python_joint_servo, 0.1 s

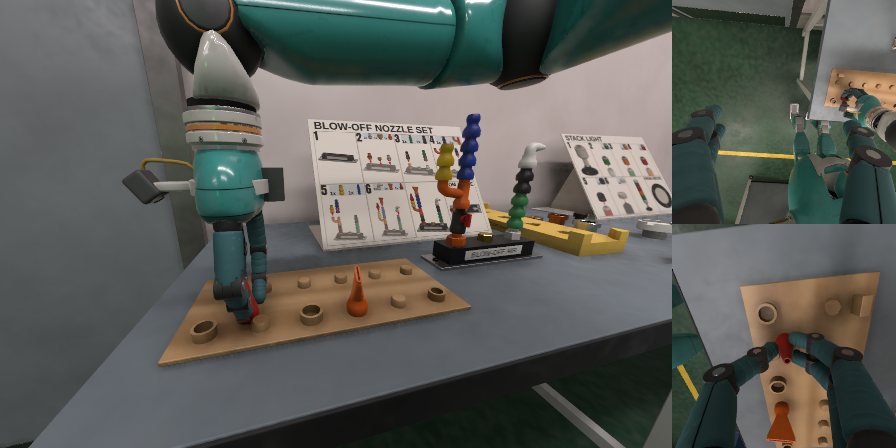R joints 109 38 -79 107 89 -85 97, 414 10 31, 0 0 -100, 100 -7 0, 10, tips 0 -14 145, 12 13 146, -12 13 147. L joints 142 77 -83 92 -60 109 -40, 464 246 338, 0 0 -100, 0 -100 0, 126, tips 0 75 145, 12 -74 147, -12 -74 147. Torso joints 409. Base. Head -16 15. Camera 189 -25 166, 93 -26 -26, -27 -96 0
right.servo_j([1.900, 0.665, -1.375, 1.874, 1.552, -1.475, 1.689])
right.gripper.move(0.010)
right.move_thumb(0.000, -0.014, 0.145)
right.move_index(0.012, 0.013, 0.146)
right.move_middle(-0.012, 0.013, 0.147)
left.servo_j([2.472, 1.346, -1.453, 1.612, -1.050, 1.905, -0.696])
left.gripper.move(0.126)
left.move_thumb(0.000, 0.075, 0.145)
left.move_index(0.012, -0.074, 0.147)
left.move_middle(-0.012, -0.074, 0.147)
torso.move(0.409)
base.move(0.000, 0.000, 0.000)
head.move(-0.273, 0.261)

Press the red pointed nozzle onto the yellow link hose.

right.servo_j([1.927, 0.699, -1.343, 1.889, 1.595, -1.505, 1.677])
right.gripper.move(0.000)
right.move_thumb(0.000, 0.003, 0.137)
right.move_index(0.012, 0.000, 0.141)
right.move_middle(-0.012, -0.001, 0.140)
